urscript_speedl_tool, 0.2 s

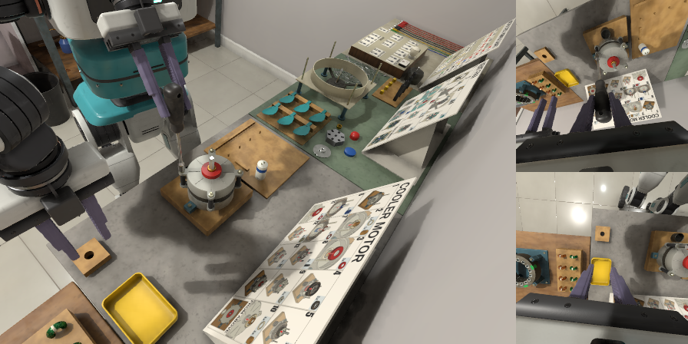R -210 454 209, 0 100 0, 69 0 72, 39. L -109 360 440, 39 78 -48, 78 0 63, 33. Base. Camera 654, 10 76 64, 99 -13 0

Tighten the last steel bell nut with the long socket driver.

speedl(in_tool([0.000, 0.000, 0.000, 0.00, 0.00, 0.00]), a=5) # right
rq_move(176) # right
speedl(in_tool([0.009, -0.001, 0.012, 0.00, 0.00, 0.00]), a=5) # left
rq_move(255) # left
set_base([0.000, 0.000, 0.00])
